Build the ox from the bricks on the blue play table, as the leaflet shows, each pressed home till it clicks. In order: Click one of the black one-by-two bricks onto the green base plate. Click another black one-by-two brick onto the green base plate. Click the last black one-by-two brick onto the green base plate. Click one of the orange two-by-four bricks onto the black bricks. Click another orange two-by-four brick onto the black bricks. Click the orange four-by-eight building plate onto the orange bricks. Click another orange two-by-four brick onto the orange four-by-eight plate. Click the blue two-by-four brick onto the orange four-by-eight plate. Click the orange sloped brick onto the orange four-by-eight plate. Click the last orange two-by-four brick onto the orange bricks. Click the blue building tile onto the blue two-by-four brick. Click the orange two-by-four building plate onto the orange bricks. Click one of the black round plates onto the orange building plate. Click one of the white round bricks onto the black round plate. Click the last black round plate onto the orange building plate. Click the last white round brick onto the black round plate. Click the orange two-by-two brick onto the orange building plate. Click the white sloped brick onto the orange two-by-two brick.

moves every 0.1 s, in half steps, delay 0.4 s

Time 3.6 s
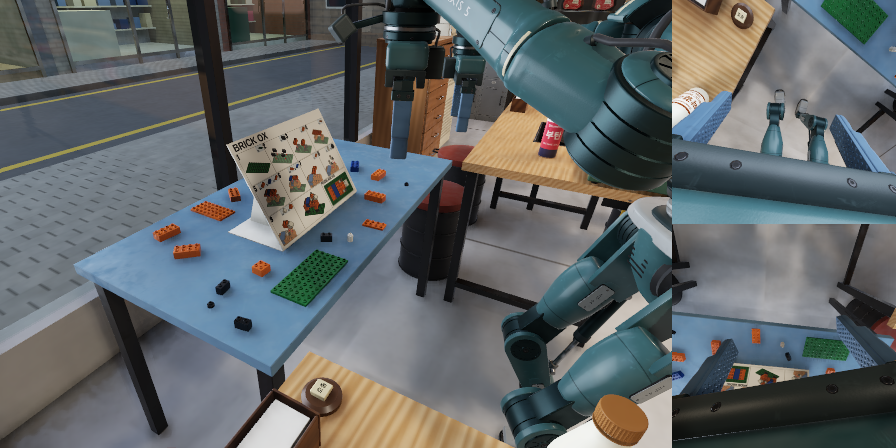C530 R562556451500600502483502401110e598525515 L521547385499600500520500598110e558524326

B561480576
B563479579
B563479580
B563480579
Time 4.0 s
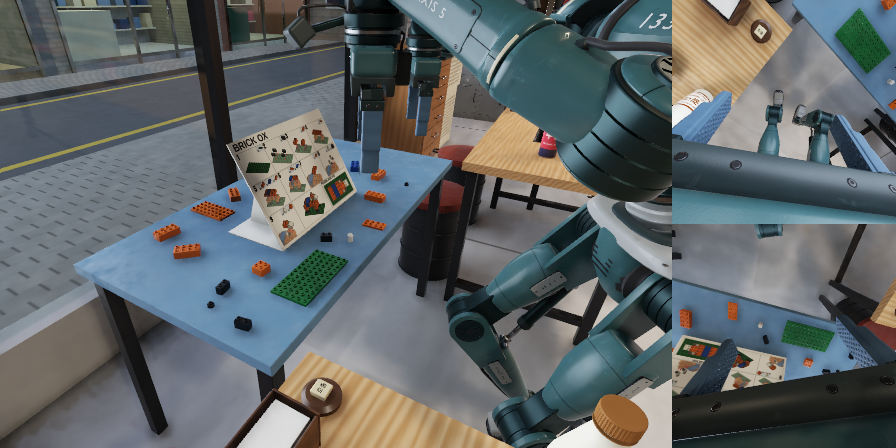C530 R533556443499600502503502400110e554525512 L505547370499600500500500600110e553524319

B561481575
B556482570
B550483563
B543485554
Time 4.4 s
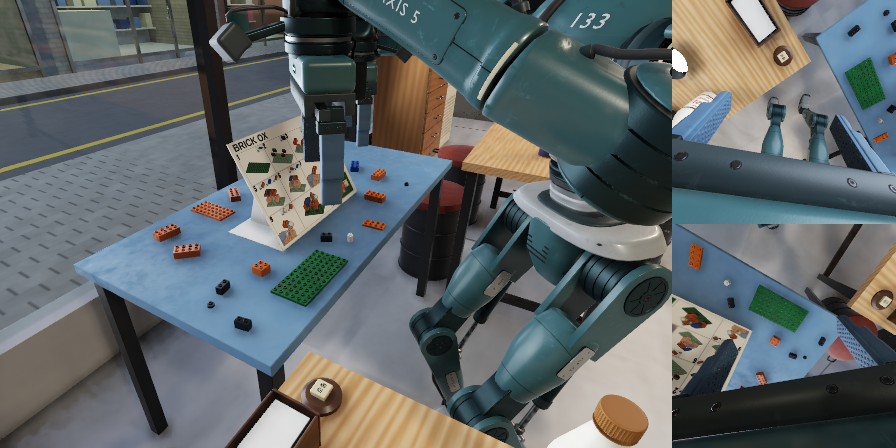C530 R501556426499600502526502403110e506525498 L492547349500600500477500597110e550524310

B535487544
B525491533
B515494520
hold
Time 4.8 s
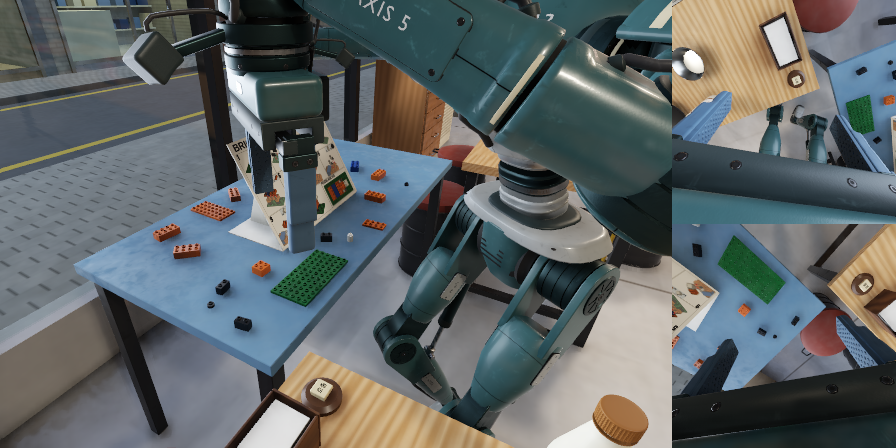C530 R479556407499600502543502410110e470525479 L484547329500600500459500591110e549524302

hold
R501502502500500500497 B500500500
R499512498500504500500e499494506
R492526496500510500490e501490507
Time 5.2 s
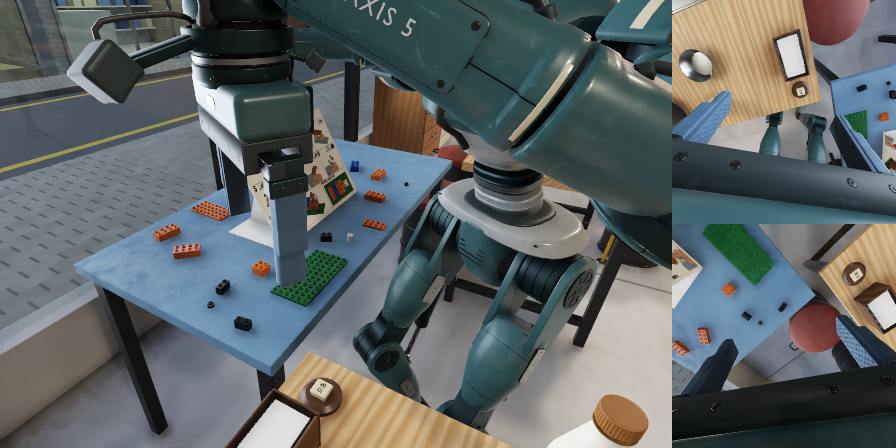C530 R472556399499600502549502413110e458525470 L482548322500600500453500588110e549524300

R488546497500516500500
R485562497500522500492
R481580495500526500500
R477584493500528500491
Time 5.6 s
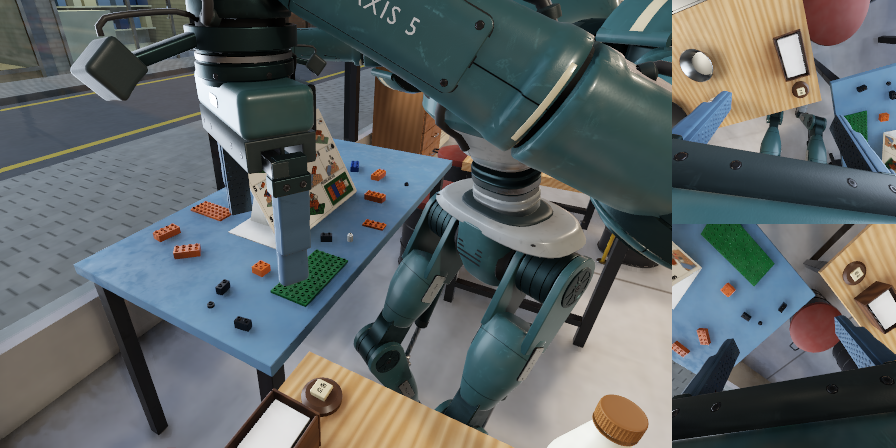C530 R472558399499600502548502412103e458524470 L483548322500600500453500588110e549524300

R478584494500528500500
R478584494498530501491
R478584494498530501500
R478586494498528501491
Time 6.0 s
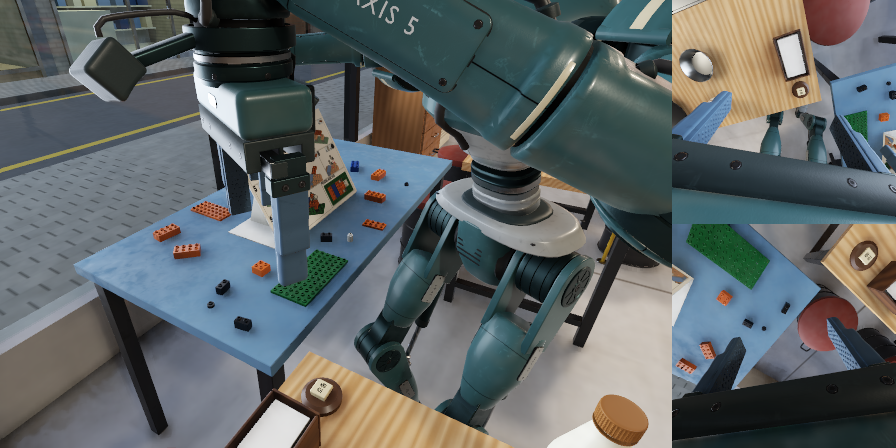C530 R468574398499600502530502405083e459531472 L482548322500600500453500588110e549524300

R478586494500528500500
R478586494500528500491
R478586494498530501500
R478586494498530501491
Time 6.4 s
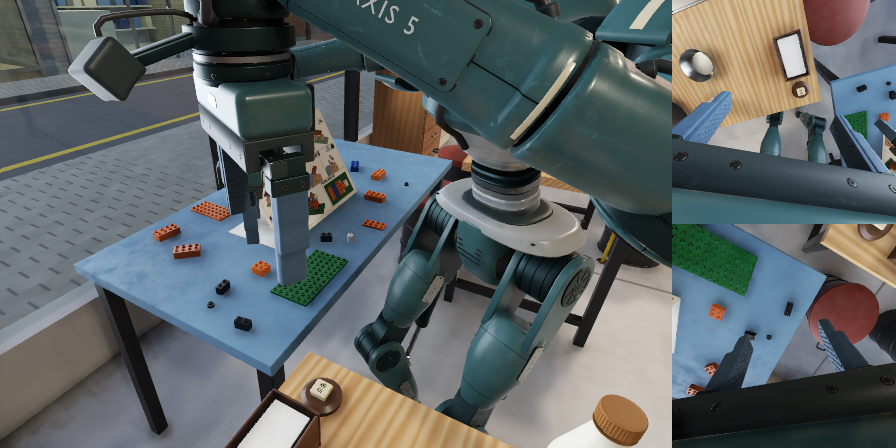C530 R463592397499600502509502400065e460539472 L482547322500600500453500588110e549524300

R479586493498528501500
R480584490500528500494
R482574494500524500500
R485560497498520501500
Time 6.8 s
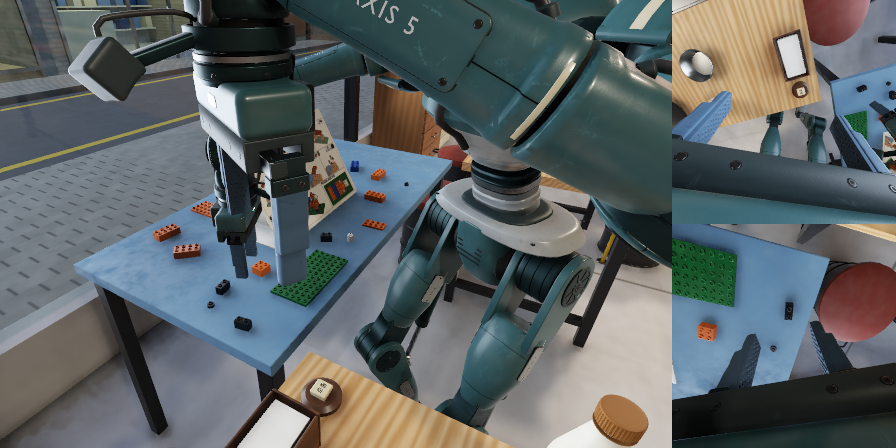C530 R458611396500600502487502401048e463547470 L482547322500600500453500588110e549524300

R489542499498514501500
R493526498498510501500
R496512498
R499504498500502500503
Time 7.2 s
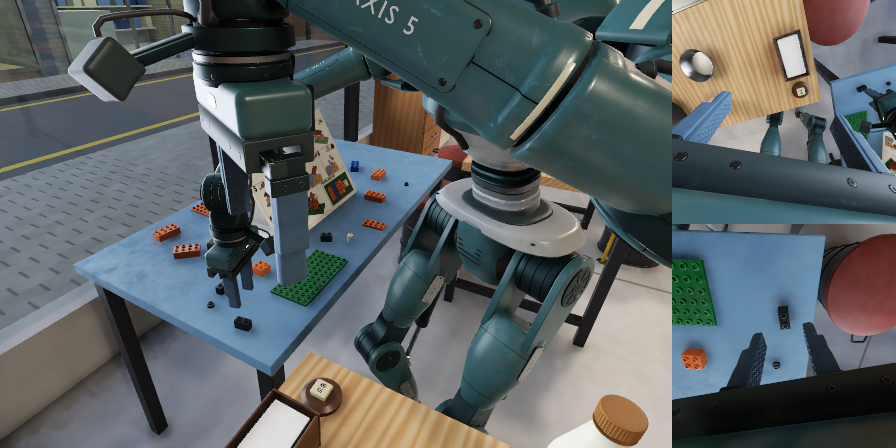C530 R455627395500600502470502405042e465554466 L482547322500600500453500588110e549524300

hold
hold
R500500500500500500495
hold
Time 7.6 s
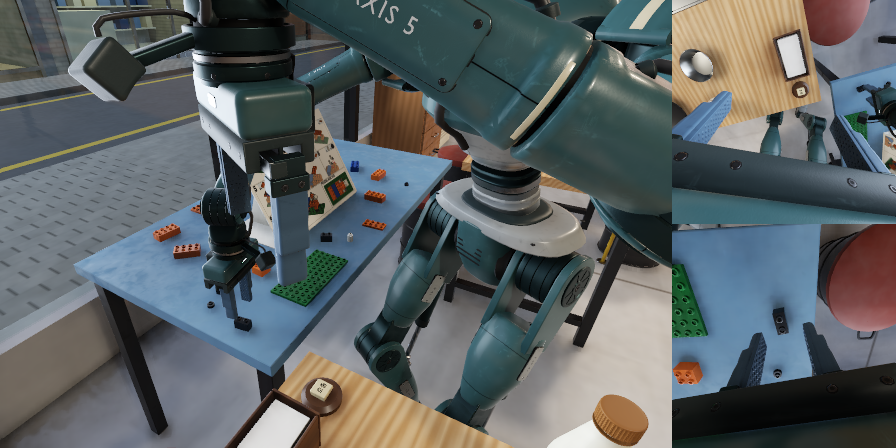C530 R454630394500600502465502406042e466556465 L482547322500600500453500588110e549524300

hold
hold
hold
hold
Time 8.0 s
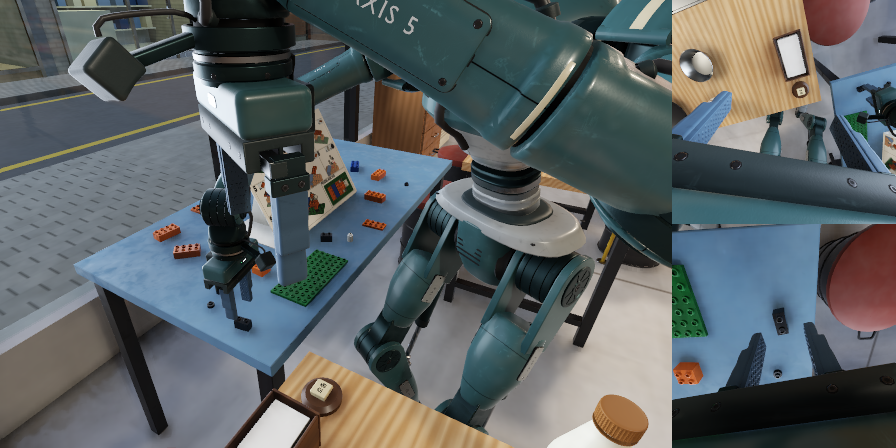C530 R454630394500600502465502406040e466556465 L482547322500600500453500588110e549524300

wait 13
R498506501500500500497
R498516504501500502490
R499530506
R501540507500502500500
R502542506
R502538503
R501528502
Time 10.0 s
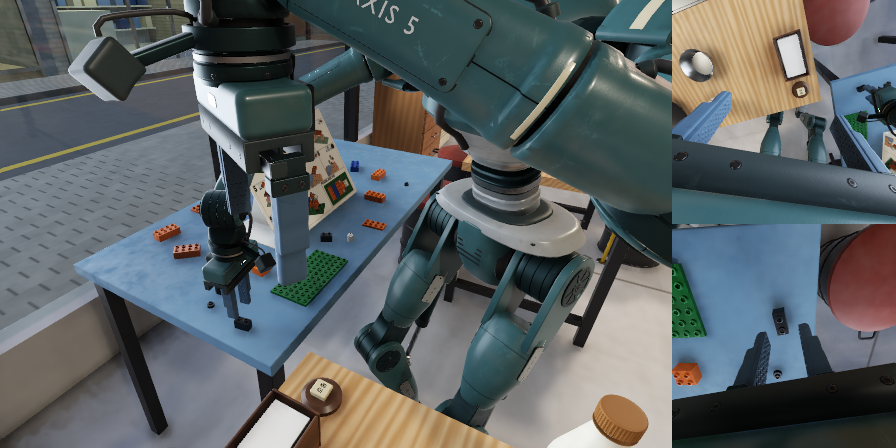C530 R453632395500600502465502406030e467557465 L482547322500600500453500588110e549524300

R500518500
R499508498
R502504499
hold
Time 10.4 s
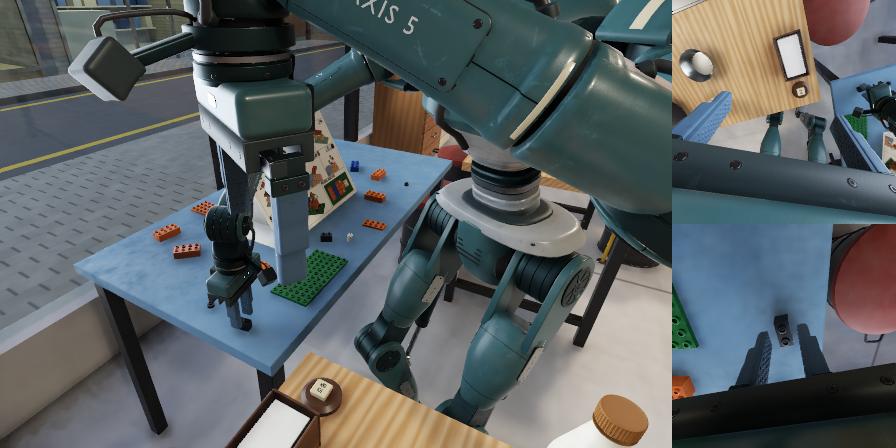C530 R454641396500600502464502407030e468560463 L482547322500600500453500588110e549524300

hold
R498500501500500500470
hold
hold
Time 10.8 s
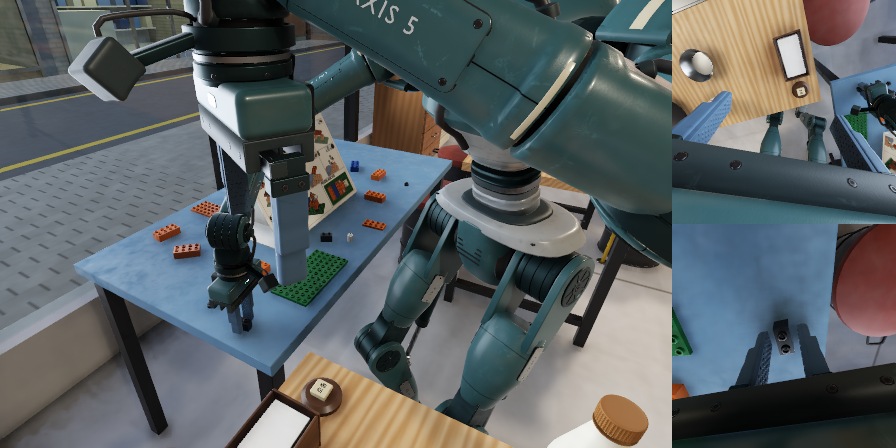C530 R454642396500600502464502407030e469561463 L482547322500600500453500588110e549524300

hold
hold
hold
hold
hold
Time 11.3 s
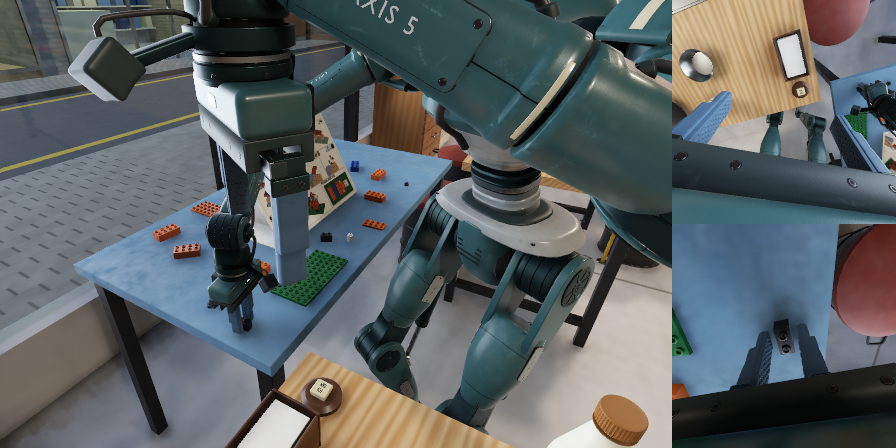C530 R454643396500600502465502407024e469561463 L482547322500600500453500588110e549524300

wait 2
R502486499
R502468499
R502444503500504500500
R506432511500508500500
R514448522500520500500
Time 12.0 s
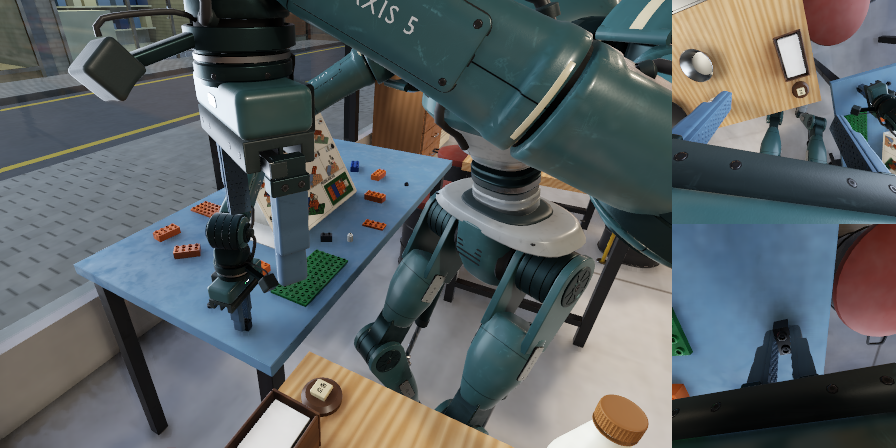C530 R454642396500600502464502407014e469561463 L482547322500600500453500588110e549524300

R521476530500530500500
R524494537502536499500
R522498538500538500500
R522498538500538500500
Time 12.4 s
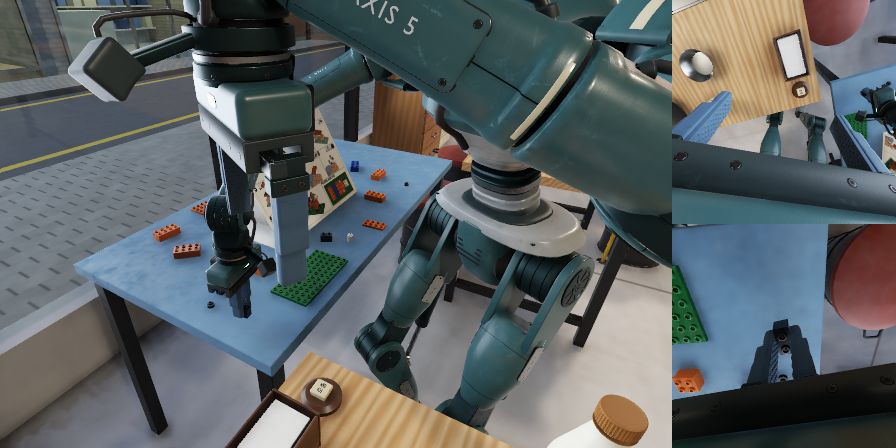C530 R455631397499600502461501408014e466556469 L482547322500600500453500588110e549524300

R524500537500538500500
R521500537500536500500
R522500538499536498500
R522500538500536500500
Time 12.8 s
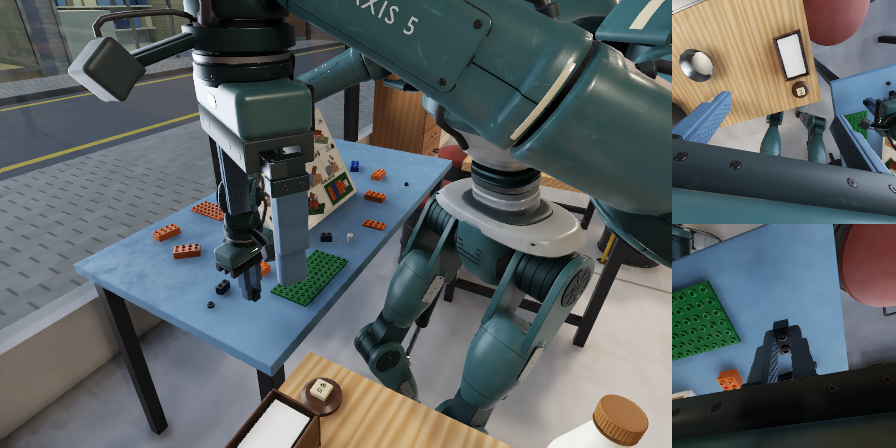C530 R460629405500600502438501422014e467556477 L482547322500600500453500588110e549524300

R524500537500538500500
R524502537502538499500
R522502538502536499500e510492535
R522500538500536500500
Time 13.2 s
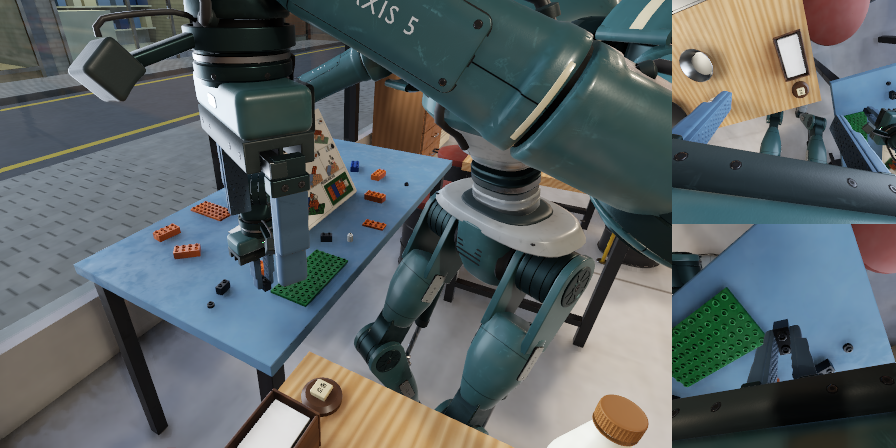C530 R464629412501600501421501438014e469556484 L482547322500600500453500588110e549524300

R524500540500538500500
R524500540500538500500
R522500538500536500500
R522500538500536500500
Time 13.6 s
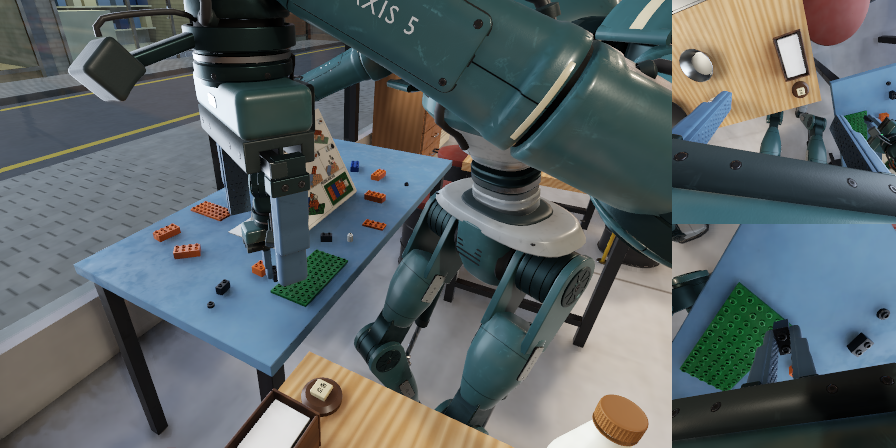C530 R469629420501600502407502462014e471556491 L482547322500600500453500588110e549524300

R522502538500538500500
R524500537500538500500
R524500537500536500500
R522500538500536500500
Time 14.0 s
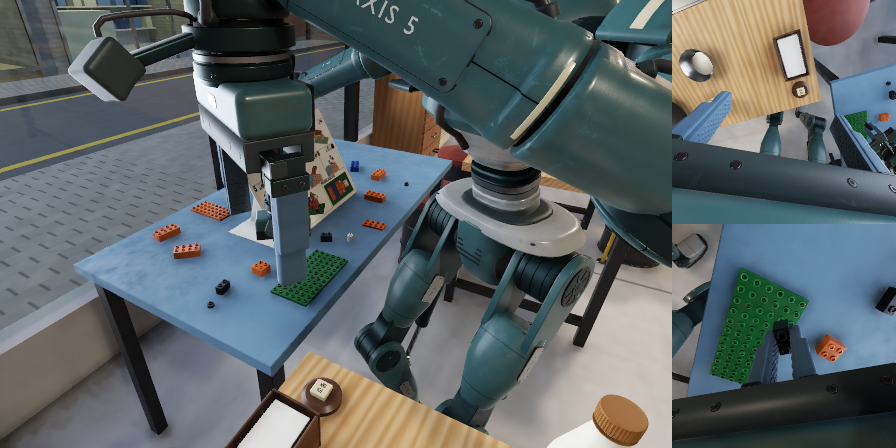C530 R474629429501600501400501492014e476554501 L482547322500600500453500588110e549524300

R522500538500536500500
R522502538500538500500
R523506536499536498500
R518522529500528500500
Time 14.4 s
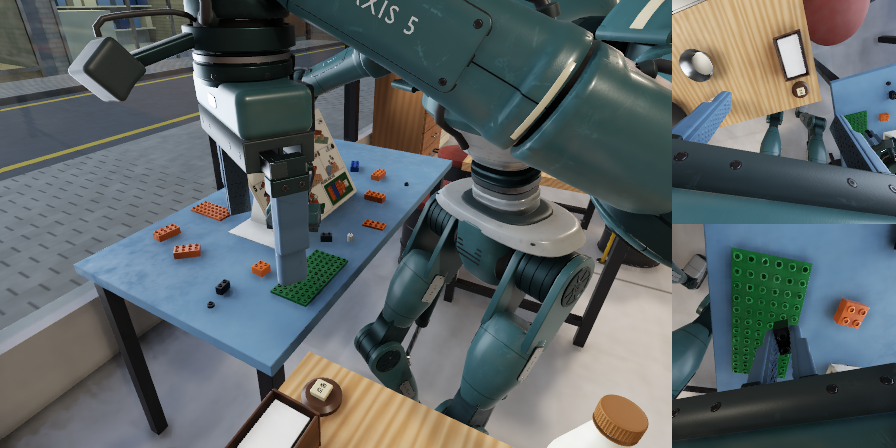C530 R479629436501600500401501516014e479552507 L482547322500600500453500588110e549524300

R512536521500520500500
R507538512
R504528505500504500500
R500514500
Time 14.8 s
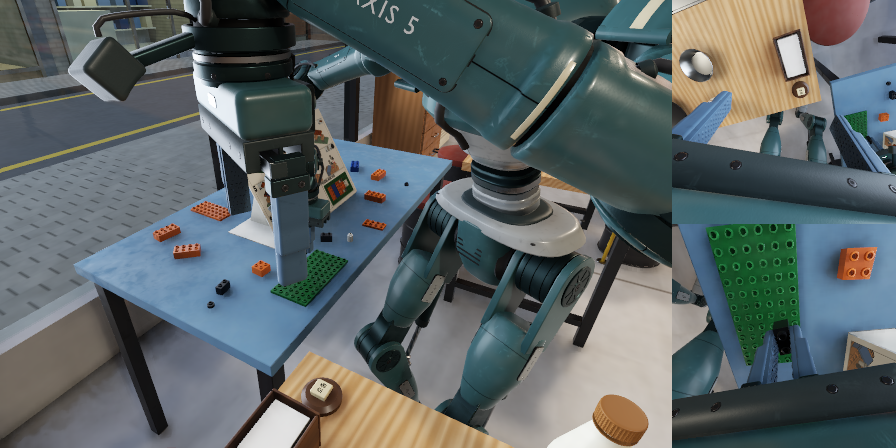C530 R484629444502600500409502542014e483550513 L482547322500600500453500588110e549524300

hold
R500500500
hold
hold
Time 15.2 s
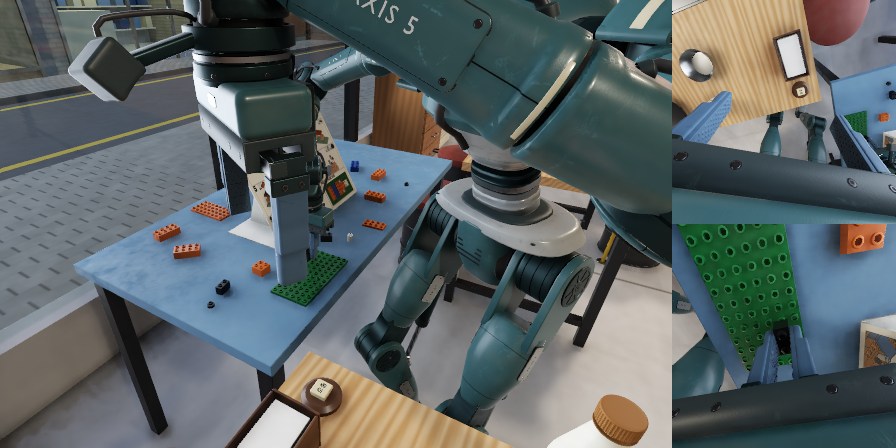C530 R485636447502600500413502550014e484551514 L482547322500600500453500588110e549524300

R500502500
R499506498
R499508498
R502508499
R502508499
R502508499
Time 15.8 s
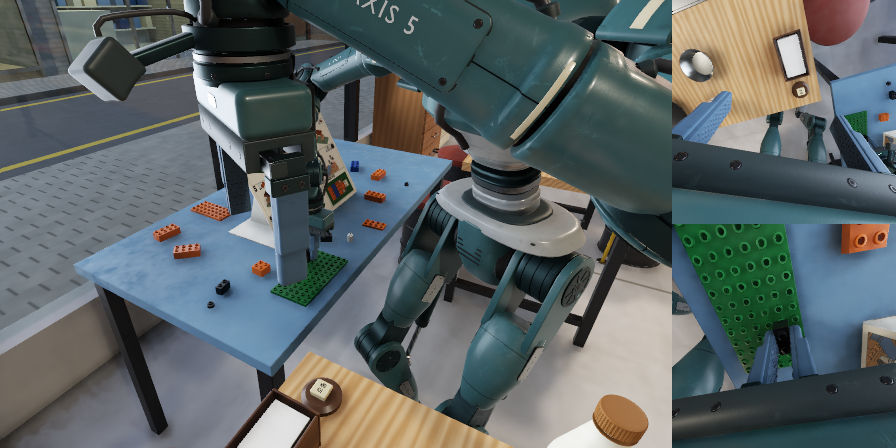C530 R485637447501600500414501550014e485552514 L482547322500600500453500588110e549524300

R500506500
R500504500
hold
hold
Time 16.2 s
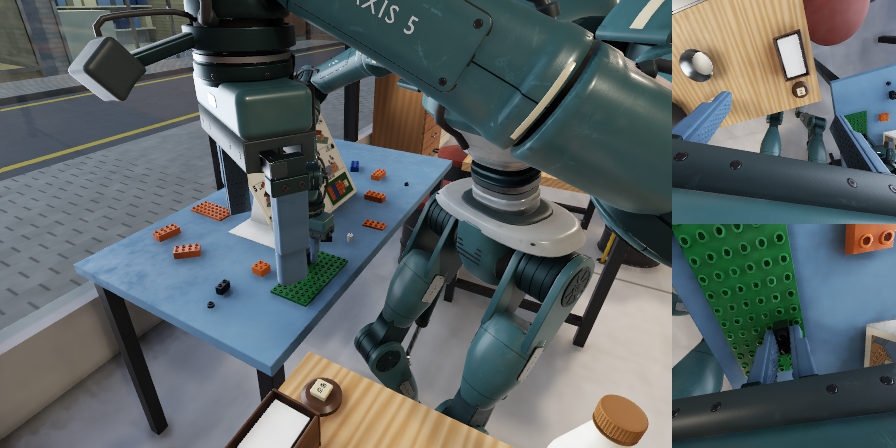C530 R486639446501600500414501550014e485553513 L482547322500600500453500588110e549524300

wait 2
R498502501
R498504501500502500500
R500506500
R500506500
R500510500
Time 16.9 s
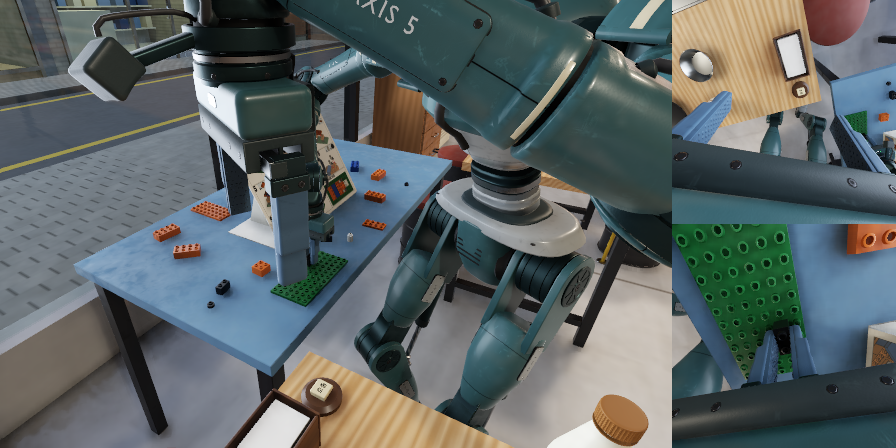C530 R486639446501600500414501550014e485553513 L482547322500600500453500588110e549524300

R500512500
hold
hold
hold
R502512499
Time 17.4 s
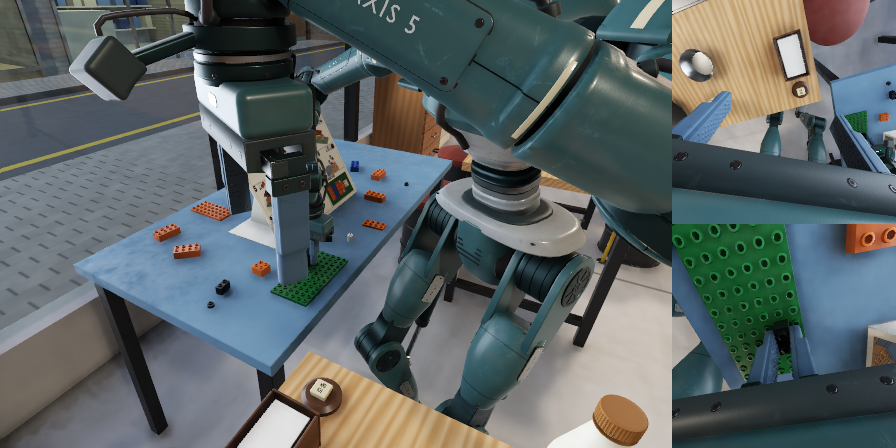C530 R485640447502600500414501551014e485553513 L483547322499600500453500588110e549524300

hold
hold
hold
R502510499
R502508499
R502506499
R502504499
hold
hold
R502502499
hold
hold
R503500500
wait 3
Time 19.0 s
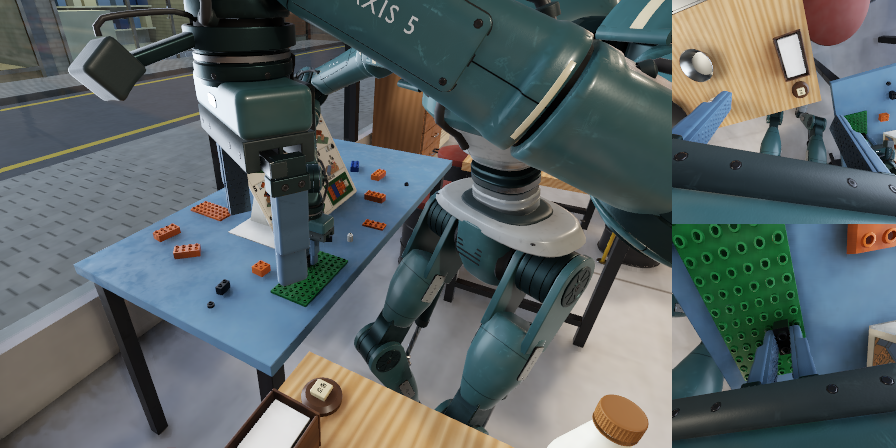C530 R486640446501600500414501551014e485554513 L482547322500600500453500588110e549524300

R498500501
hold
R497502500
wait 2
R500502500
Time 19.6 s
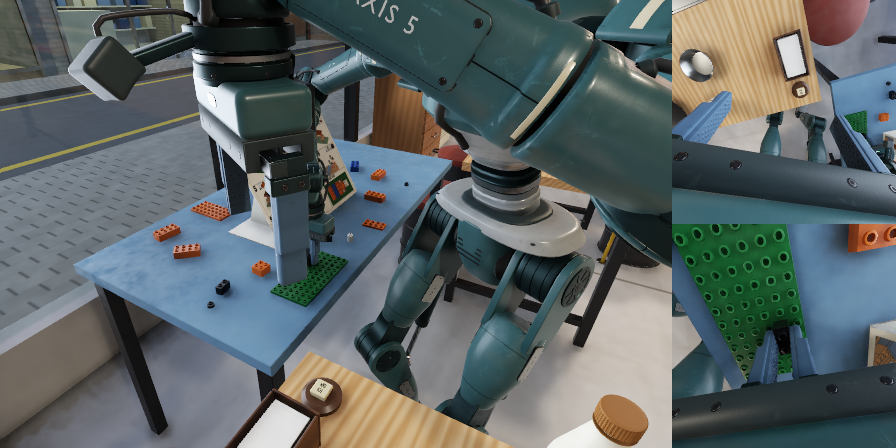C530 R486640447502600500414501551014e485554513 L482547322500600500453500588110e549524300

R500504500
R502506499
R502508499
R502510499
R500510500
R500510500
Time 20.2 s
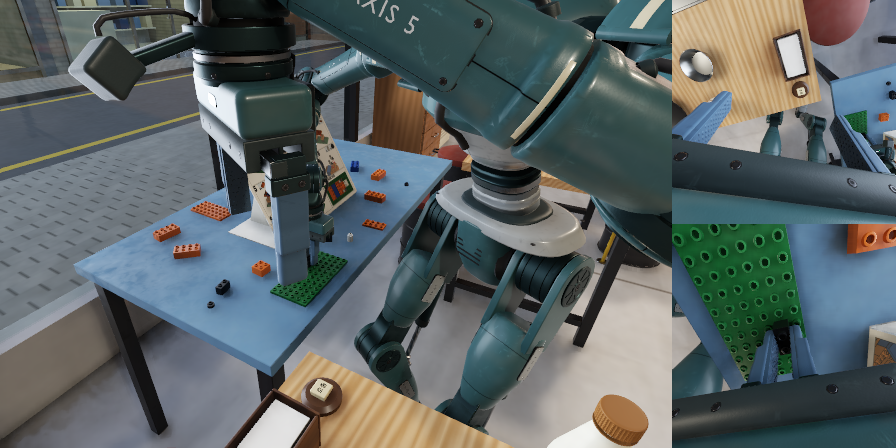C530 R486640446501600500414501551014e485554513 L483547322500600500453500588110e549524300

R500512500
R500514500
hold
hold
R500510500
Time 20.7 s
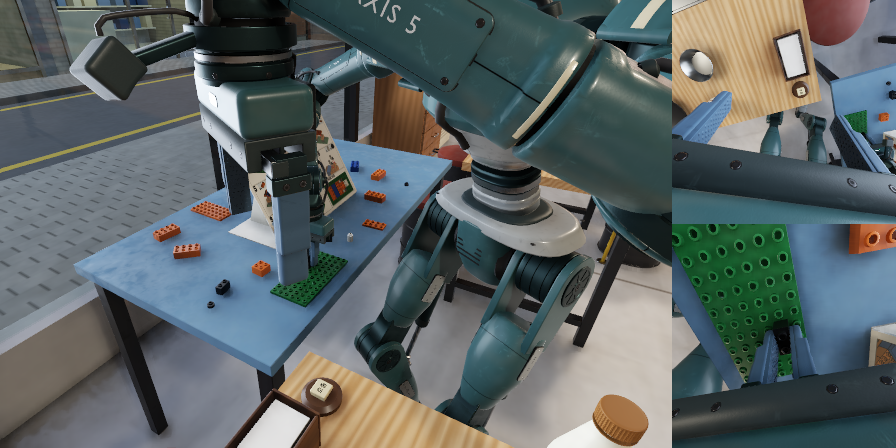C530 R486641446502600500414501551014e485554513 L483547322499600500453500588110e549524300

R500508500
R500504500
R500502500
R500500500
R500498500
hold
R500496500
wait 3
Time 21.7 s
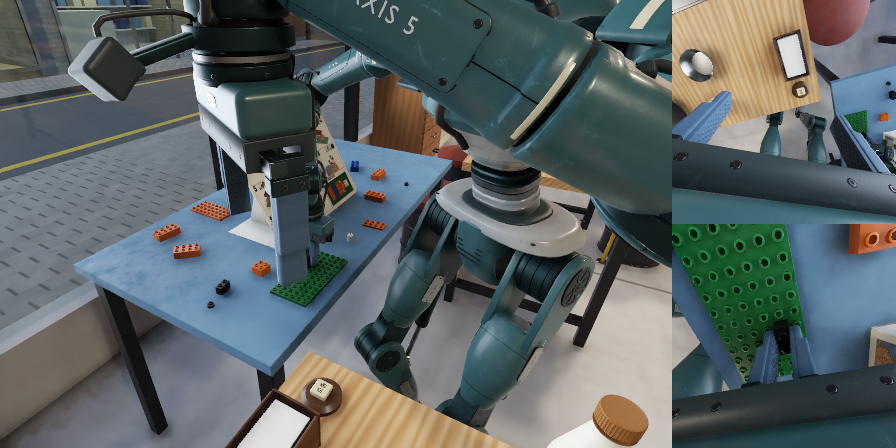C530 R485641446501600500414501551014e485554513 L482547322500600500453500588110e549524300

R500502500
R500504500500500500516
hold
hold
hold
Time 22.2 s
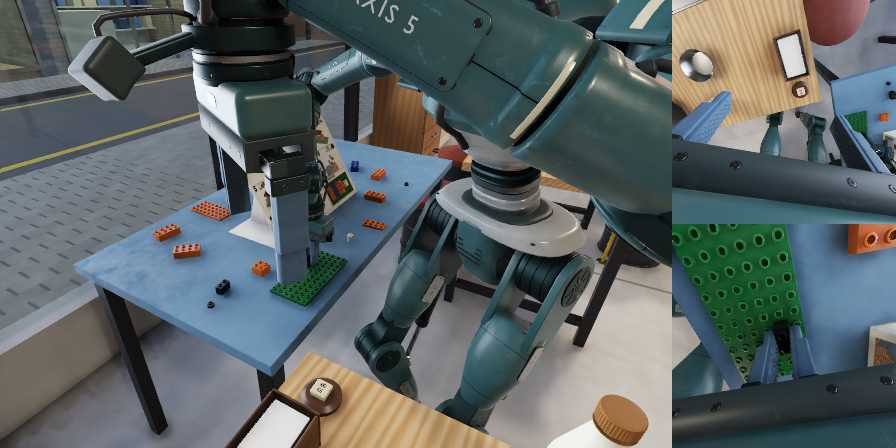C530 R485640446501600500414501551014e485554513 L482547322500600500453500588110e549524300

hold
hold
R500488500
R498474501
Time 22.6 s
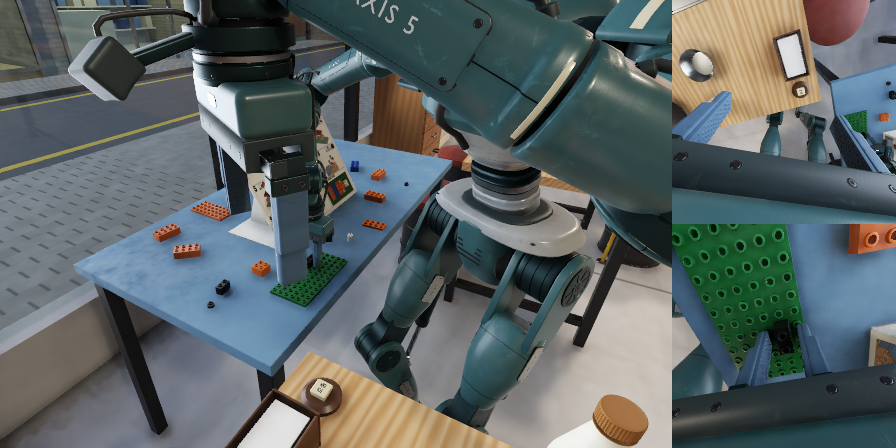C530 R485641446501600500414501551030e485554513 L482547322500600500453500588110e549524300

R492456499
R483448491499498498500e488472504
R458456479499496498500
R437474468500496500500
R425490462500494500500
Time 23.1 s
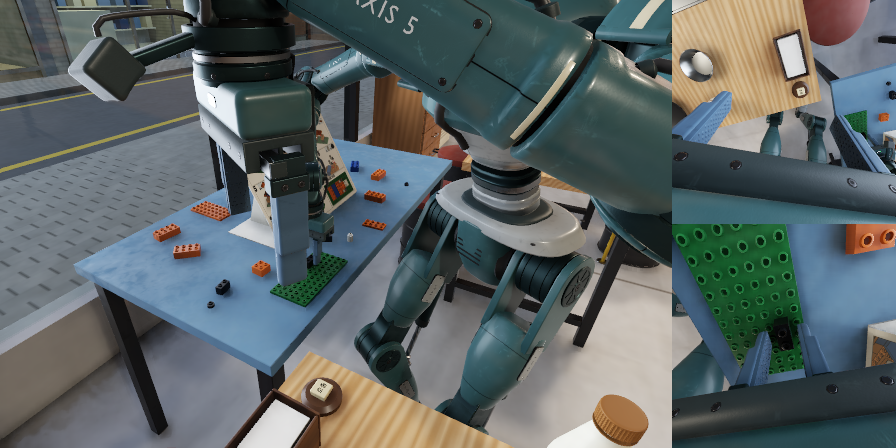C530 R485637447502600500414501551030e485552514 L482547322500600500453500588110e549524300

R422496462502494499500
R422500462500494500500
R422500462500494500504
R422500462500494500500
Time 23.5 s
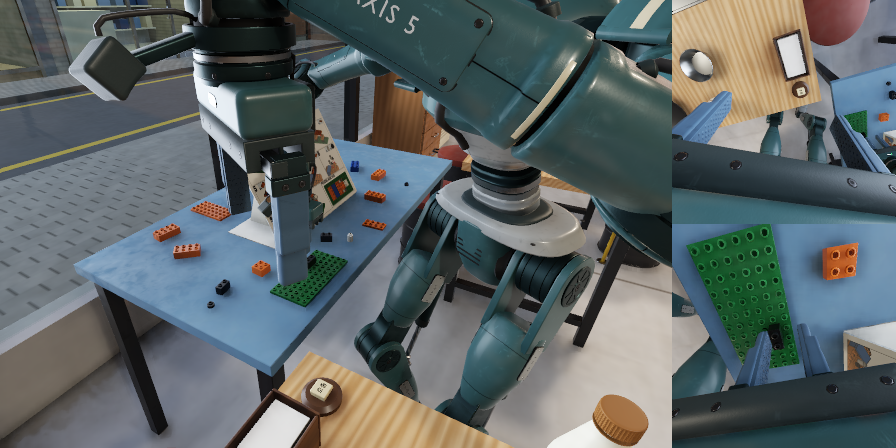C530 R477630443502600499413502549030e482549512 L482547322500600500453500588110e549524300

R424500461500494500500
R426502464500494500497
R426502467498494501500
R434506471500494503500
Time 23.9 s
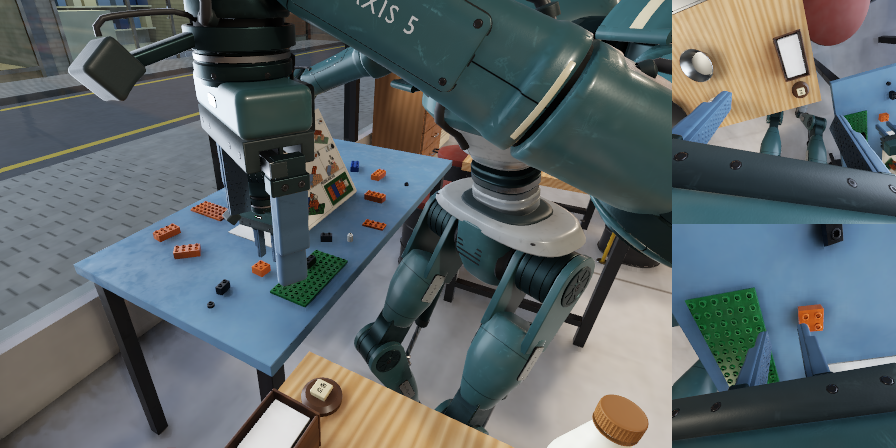C530 R459629434503600500411503545034e475553501 L482547322500600500453500588110e549524300

R449512477
R468516485500498500500
R481518492
hold
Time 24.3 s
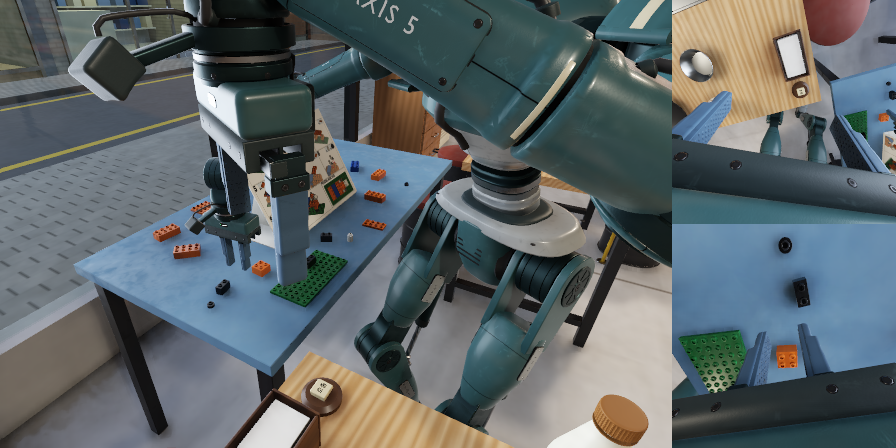C530 R445630427503600500409503541031e472555493 L482547322500600500453500588110e549524300

hold
hold
hold
R501506502
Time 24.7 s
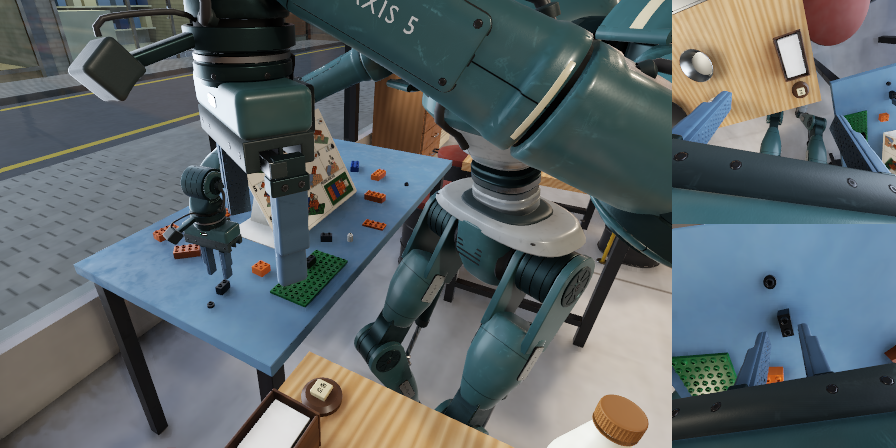C530 R437633423503600500408503539031e470557486 L482547322500600500453500588110e549524300

R501514502500500503503
R502524503
R504530505
R501532504500500500496
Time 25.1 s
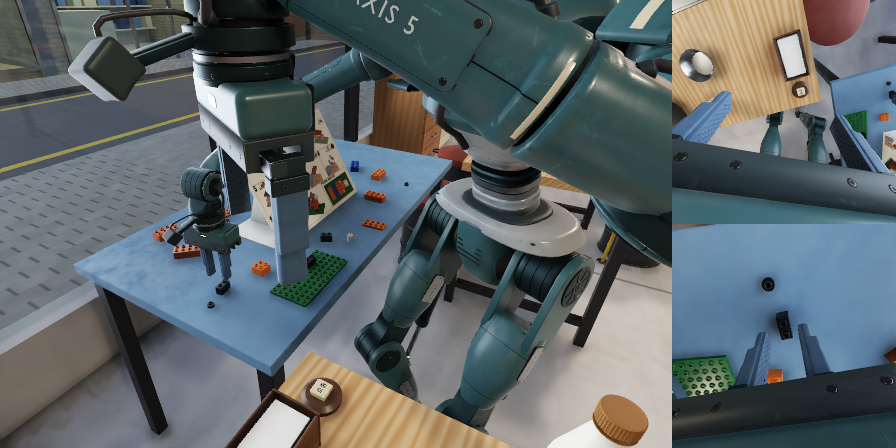C530 R437633423503600500408503539031e470557486 L482547322500600500453500588110e549524300

R498528501
R500522500
R500514500
hold
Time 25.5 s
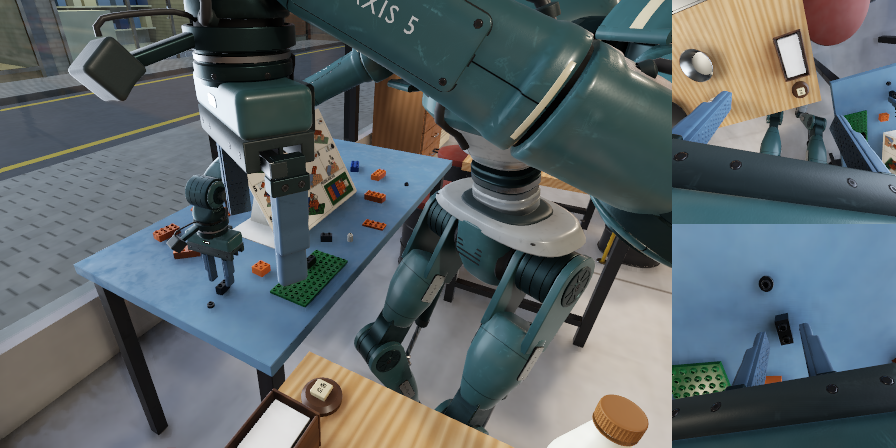C530 R438638424502600500408502539034e471559486 L482547322500600500453500588110e549524300

R500502500
hold
hold
R500500500500500500470
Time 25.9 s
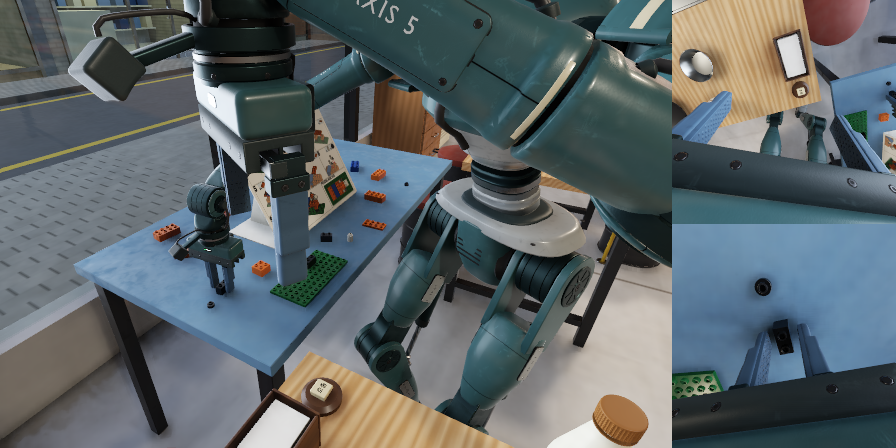C530 R437642424502600500408502539030e472561484 L482547322500600500453500588110e549524300

hold
hold
hold
hold
hold
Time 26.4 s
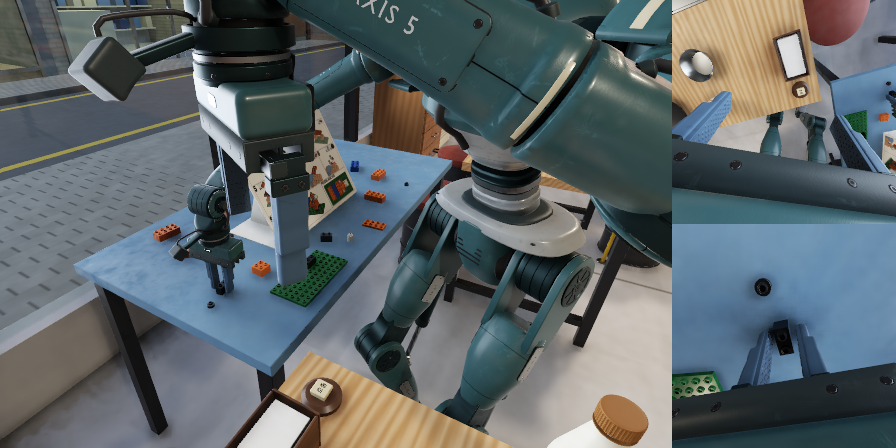C530 R437642424502600500408502539023e472561484 L482547322500600500453500588110e549524300

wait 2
R500486500
R503472500
R508454504
R521444507500502497500
R543454512500504497500
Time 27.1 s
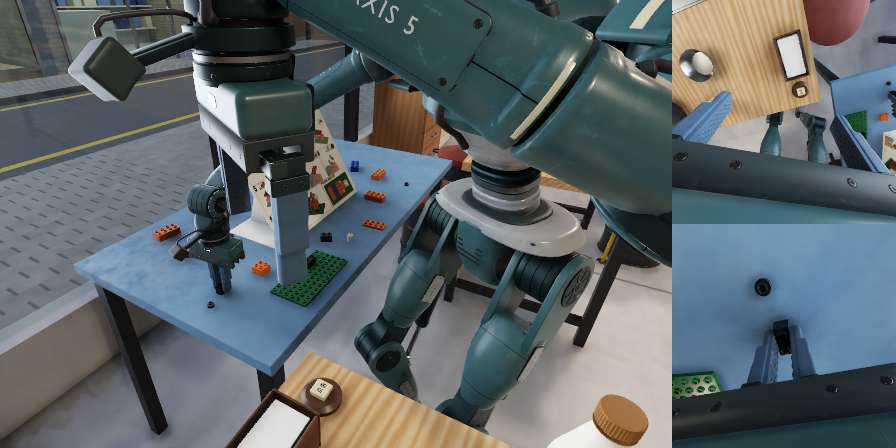C530 R437642424502600500408502539014e472561484 L482547322500600500453500588110e549524300

R566474519502504499500
R581494523500504500500e514488545
R586502522500506500500
R586504522500506500500
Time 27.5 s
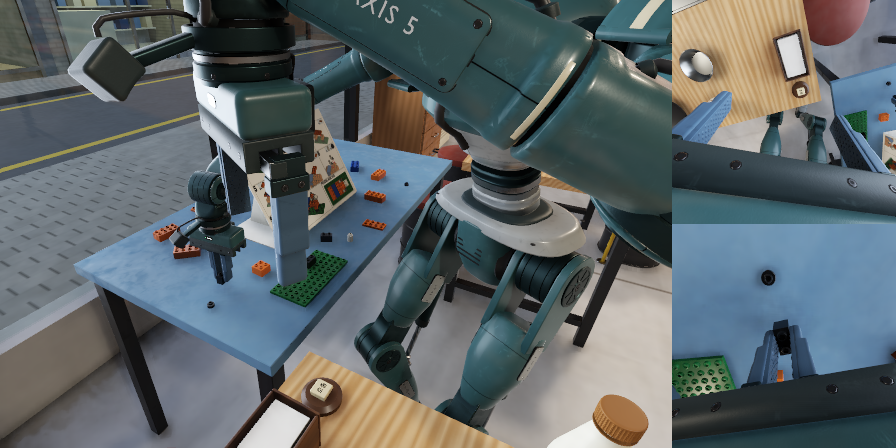C530 R440632425502600499408502540014e471556490 L482547322500600500453500588110e549524300

R586502522500506497500
R584500523500506497500
R584502523
R584502523500504500500
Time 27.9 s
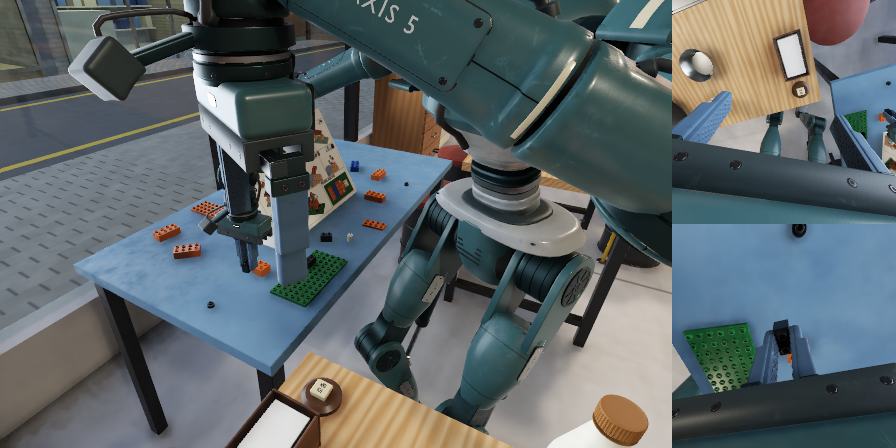C530 R455631429501600499410502543014e474555497 L482547322500600500453500588110e549524300

R584500523500506500500
R584500523500506500500
R581506523500506500500
R562522518
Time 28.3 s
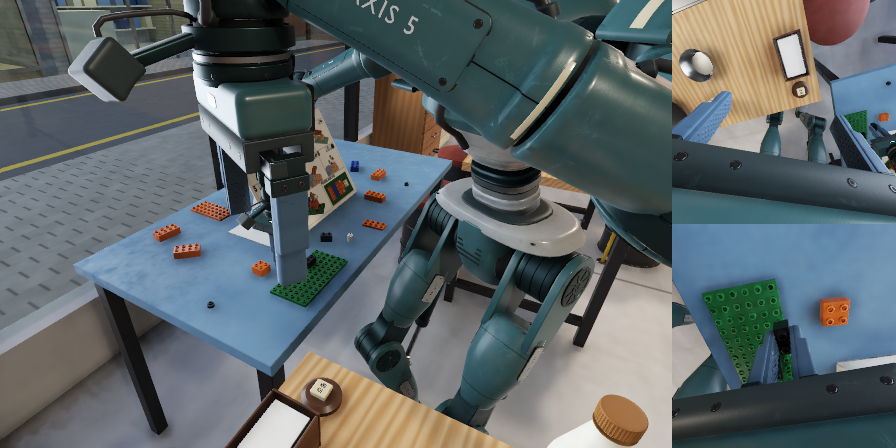C530 R475631434502600499412502547014e479554506 L482547322500600500453500588110e549524300

R539536510
R519536505
R508526501500500500500
R501514502
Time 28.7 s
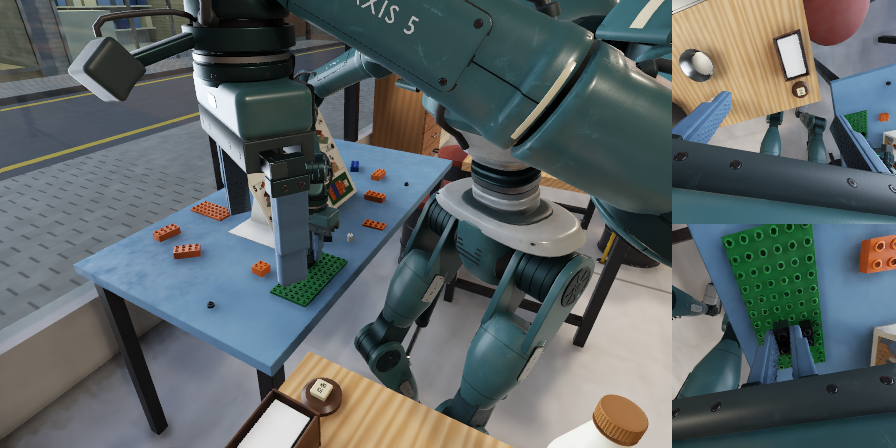C530 R492632439502600499414502551014e483556510 L482547322500600500453500588110e549524300

hold
R500500500
hold
hold
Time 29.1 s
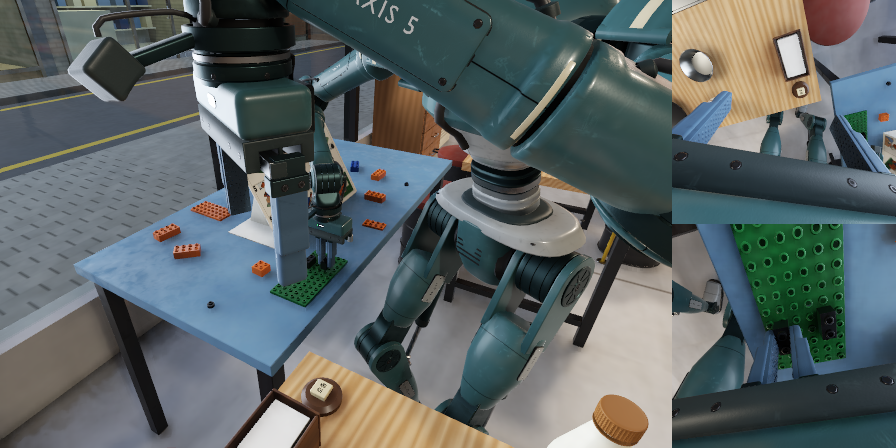C530 R496638440502600499414502551014e485559509 L482547322500600500453500588110e549524300

hold
R500502500
R499504498500502500500
R499504498
hold
R500502500
hold
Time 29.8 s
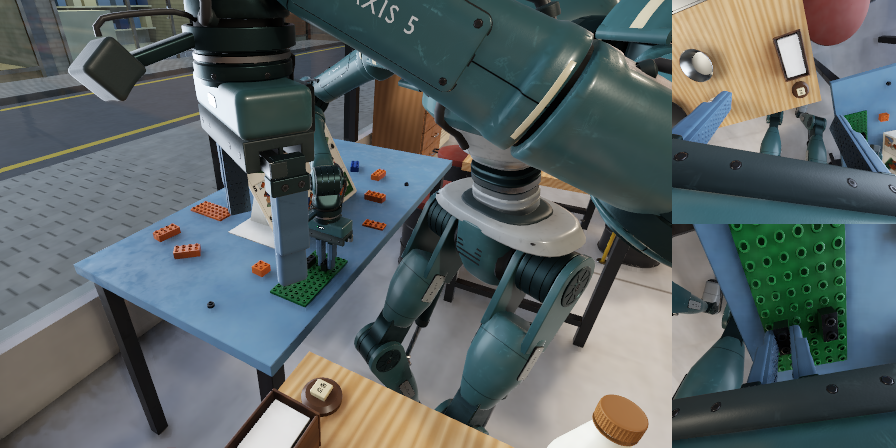C530 R496639440502600499414502551014e485559509 L482547322500600500453500588110e549524300

hold
hold
hold
hold
R500502500
